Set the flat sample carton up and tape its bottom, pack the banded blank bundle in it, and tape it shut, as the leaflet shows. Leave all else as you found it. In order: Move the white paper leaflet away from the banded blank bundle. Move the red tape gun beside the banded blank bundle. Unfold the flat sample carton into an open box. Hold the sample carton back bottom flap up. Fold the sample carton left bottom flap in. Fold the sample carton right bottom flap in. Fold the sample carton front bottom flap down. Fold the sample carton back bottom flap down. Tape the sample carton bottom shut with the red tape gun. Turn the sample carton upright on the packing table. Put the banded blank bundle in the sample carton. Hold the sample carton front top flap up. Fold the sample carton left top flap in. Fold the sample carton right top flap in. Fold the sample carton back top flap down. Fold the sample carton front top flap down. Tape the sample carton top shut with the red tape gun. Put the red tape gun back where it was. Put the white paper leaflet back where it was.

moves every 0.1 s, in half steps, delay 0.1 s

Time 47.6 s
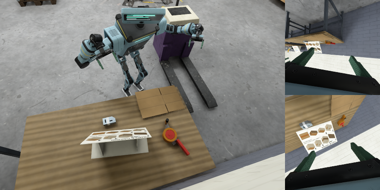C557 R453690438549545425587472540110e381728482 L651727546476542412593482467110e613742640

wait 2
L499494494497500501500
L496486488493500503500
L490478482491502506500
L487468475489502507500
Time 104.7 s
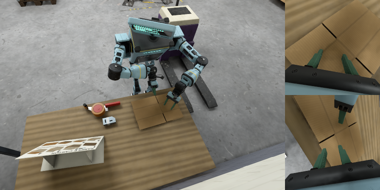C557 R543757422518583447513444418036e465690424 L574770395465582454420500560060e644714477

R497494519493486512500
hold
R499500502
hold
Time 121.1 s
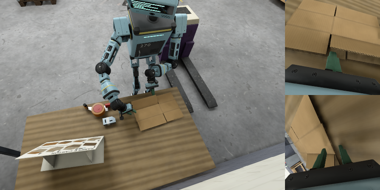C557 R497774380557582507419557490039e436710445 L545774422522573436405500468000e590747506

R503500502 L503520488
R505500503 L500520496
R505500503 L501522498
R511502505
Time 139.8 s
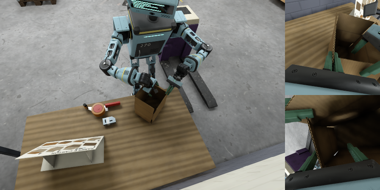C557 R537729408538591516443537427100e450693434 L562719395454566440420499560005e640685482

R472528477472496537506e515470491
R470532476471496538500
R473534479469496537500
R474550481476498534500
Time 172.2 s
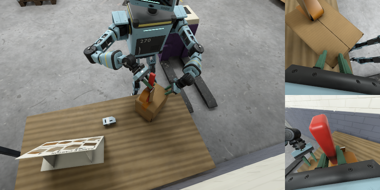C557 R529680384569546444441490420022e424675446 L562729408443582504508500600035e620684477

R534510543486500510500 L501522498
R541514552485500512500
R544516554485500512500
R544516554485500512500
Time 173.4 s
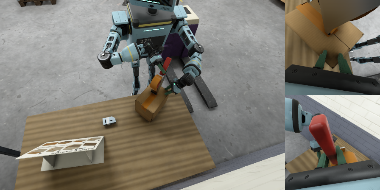C557 R555684419556538426451444434022e452677436 L562729408443582504508500600035e621684477

R544530554490500508500e575510493
R543530555490500508500e579510495
R541530554491500511500e581510499
R543528555491500511500e582508504
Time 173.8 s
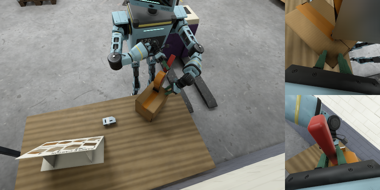C557 R564689431552533421457431442022e470678434 L562729408443582504508500600035e621684477

R542524553490500508500e582506509
R540522549490498508500e575506512
R534520543493498507500e565508513
R528516534497500505500e553506514
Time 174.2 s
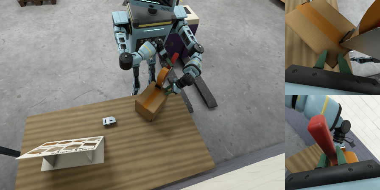C557 R572693442550529418463422450022e487678437 L562729408443582504508500600035e621684477

R522516528498500503500e542506512
R520514524499498502500
R519516522499498502500
R518514521503500499500
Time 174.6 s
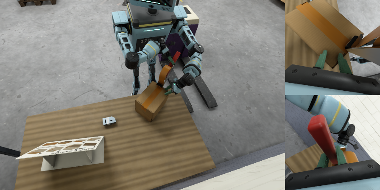C557 R576695448549526417466418454022e495678439 L562729408443582504508500600035e621684477

R516516520
R511518509507500497500
R502520497
R488510481
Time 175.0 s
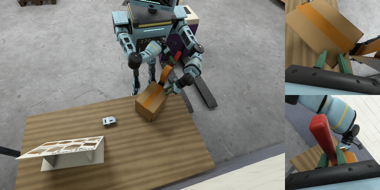C557 R579698451549528418465420452021e498681441 L562729408443582504508500600035e621684477

R480506471
R482502472
R490502482
hold
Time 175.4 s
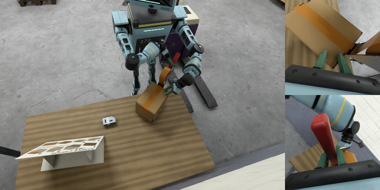C557 R576699448550529418464422450022e494682439 L562729407443582504508501600035e621684477

hold
hold
R497512493
R499526494
R500532496e505506503
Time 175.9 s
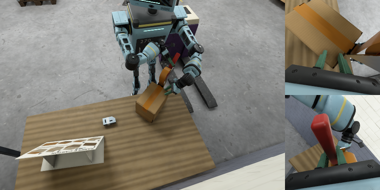C557 R576701448550529418464421450022e494684440 L562729407443582504508501600035e621684477

R499528494495500504500e502504501
R491504485505500496500e480500494
R482478472515500488500e456496487
R479466466521500485500e442494483
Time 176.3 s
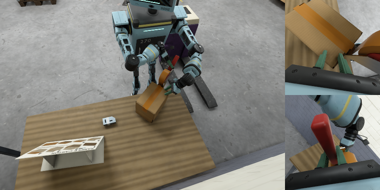C557 R575704447550531419461425447022e489685439 L562729407443582504508501600035e621684477

R477470465522500483500e440498486
R477470465522500483500e439498488
R476472466521500485500e442498492
R484484476513500491500e463498495
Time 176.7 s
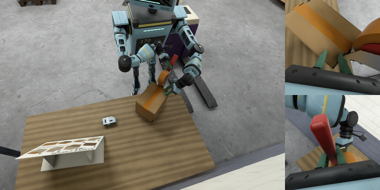C557 R570698440555538426452442434022e476685436 L562729407443582504508501600035e621684477

R495494490
hold
hold
R506482509497500501500
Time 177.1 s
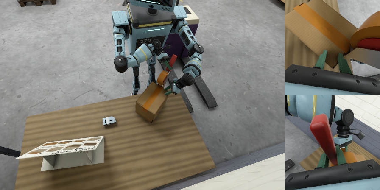C557 R569697438557540428450447431022e474685436 L562729407443582504508501600035e620684477

R511460516501500498500
R501434503508500495500
R482414479511500490500e473460490
R469408464511500490500e453456489
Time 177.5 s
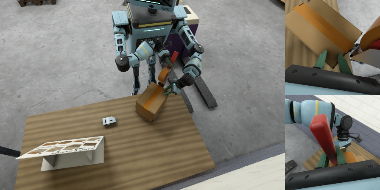C557 R569686439557541429448452429022e475680435 L562729407443582504508501600035e620684477

R461418457513498491500e443464493
R451442443513500491500e424484497
R440466429510500492500e405500504
R434478421510500492500e398506512
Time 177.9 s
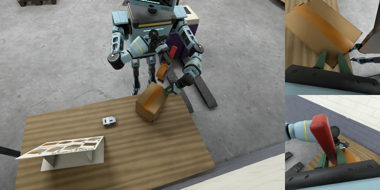C557 R560671429561544434445463425022e459675435 L562729407443582504508501600035e620683477

R429482418510500492500e401508518 L500520504
R431484419510500492500e408506522 L484504511
R431484419510502492500e419502524 L468486518
R430482423511502493500e426498527 L455468519
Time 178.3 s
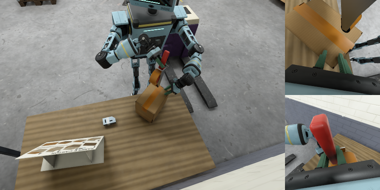C557 R544667411564545438443474422022e439677439 L560729408444583504508500600036e621683477

R429488429510500495500e435496528 L457456520
R427514447510496506500 L469458523500496500500
R429546467511494521500 L491468525500488500500
R429560481508490529500 L524472529499478502500e562486529
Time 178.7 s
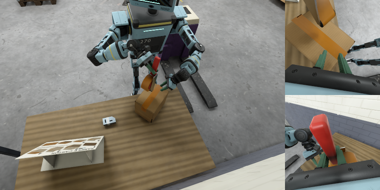C557 R528668398565551443445481419022e426676445 L552720413444583503505500600036e624680477

R430572491508488533500 L552478533500468504500e584488546
R428576495508488536500 L565482536500464504500
R427576496510488537500 L566486537500464504500
R423574494510488537500 L569484536498462503500
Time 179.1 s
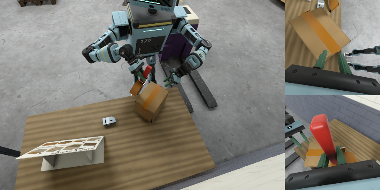C557 R513683396555569453458474413022e418676451 L563715420444582488482502598036e642678489

R423574494510488537500 L571484538499462502500
R423574494508488536500 L571484538501464503500
R425574495508488536500 L569486536501464503500e559484572
R424572493508488536500 L572486536498462503500
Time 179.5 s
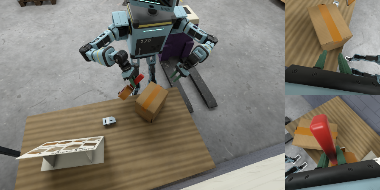C557 R496700395539584463473472408022e413677455 L578712428448580472455502589036e657676504

R423570494510488537500 L572484536498462503500
R423570494510488537500 L574484537501464503500
R423570494508488536500 L572484536499464502500
R422570493508488536500 L574484537499462502500
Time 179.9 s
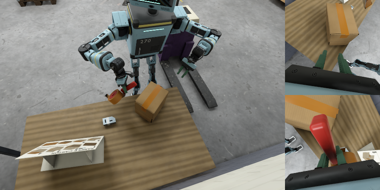C557 R480715394518594472489474404022e411678457 L594708436456579457431502573036e666673521

R422568493510488537500e499502502 L573486539499462502500
R423566494510488537500 L573484539498464503500
R424566493508488536500 L573484539500464504500
R424568493508488536500 L573486539501464503500
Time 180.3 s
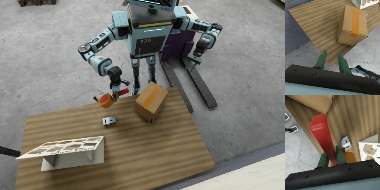C557 R462731392495598480505481402022e411680457 L609704444469577445414501550036e671670539

R423566492507488538500 L568484535499466502500
R423564492507488538500 L543490522499478502500
R424564493508490536500
R423564492508490536500
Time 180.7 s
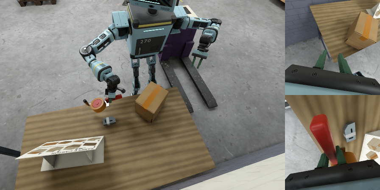C557 R446745391472595486518491402022e412684457 L621701450479576439405500532036e672669549

R427560492506488535500
R458534495502492523500
R487510499501498510500
hold
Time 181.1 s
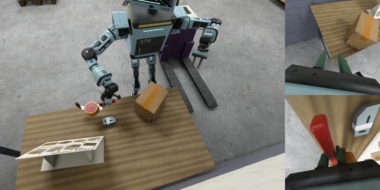C557 R433756390455589488526500403022e414687456 L620701450479577439405500532036e672669549

L502502501
hold
hold
R502496501
R501494503
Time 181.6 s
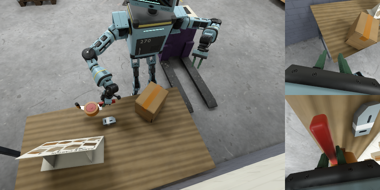C557 R433756390455589488526500403022e414687456 L621702450479576439405500532036e672669549

hold
hold
hold
R500542500e511512493
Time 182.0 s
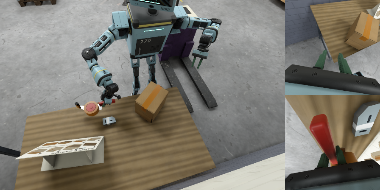C557 R433755390455589488526500403022e414686456 L621702450479577439405500532036e672669549

R502584501e523528491
R502586501
R501558498 L500498500
R500540500
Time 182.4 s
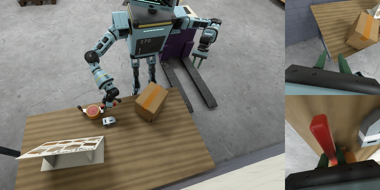C557 R433772390455589488526500403022e419692454 L621702450479577439405500532036e672669549

R501532503499500502510
R500516500499500502506
hold
hold
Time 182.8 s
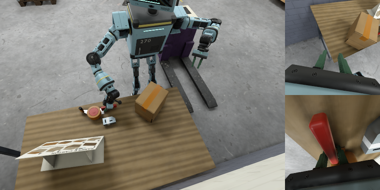C557 R433776390455588488526500403028e420694454 L621701450479576439405500532036e672669549

R499502502500500500528
hold
R500500500
hold
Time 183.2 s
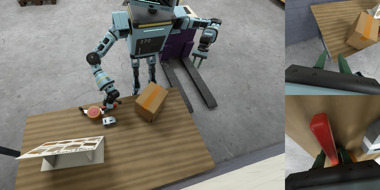C557 R433776390455588488526500403056e420694454 L621702450479577439405500532036e672669549

hold
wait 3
R514472504 L491522492496514502495
R528444508 L484544485493528507490
R534434510502500497500 L481554481492534509500
